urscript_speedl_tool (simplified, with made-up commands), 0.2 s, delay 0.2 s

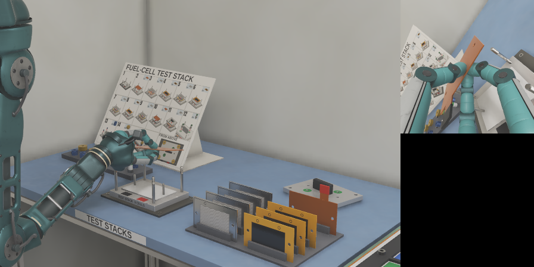R -122 501 1596, 69 21 69, -6 97 -23, 0, tips 0 -9 151, 5 3 151, -5 3 152. Base. Camera 641, 0 27 96, 100 0 0

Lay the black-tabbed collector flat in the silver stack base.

speedl(in_tool([-0.004, 0.151, -0.013, -0.05, 0.14, 0.11]), a=5)
rq_move(192)
set_thumb([0.000, 0.000, 0.000])
set_index([0.000, 0.000, 0.000])
set_middle([0.000, 0.000, 0.000])
set_base([0.000, 0.000, 0.00])
